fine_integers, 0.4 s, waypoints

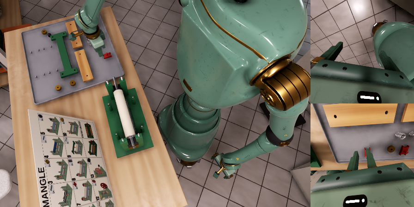R 389 -389 939, 0 0 -100, 4 -100 0, 22. L 75 344 521, 1 0 -100, 0 -100 0, 110. Base. Camera 483 308 1765, -21 -36 -91, -87 50 1
38907,-38897,93883,31361,549,-2,2244,7500,34386,52061,-31398,3,-128,11000,0,0,0

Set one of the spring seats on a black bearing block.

38927,-38956,93852,31377,528,2,2244,7489,34356,52082,-31384,0,-132,11000,2651,3932,-1345
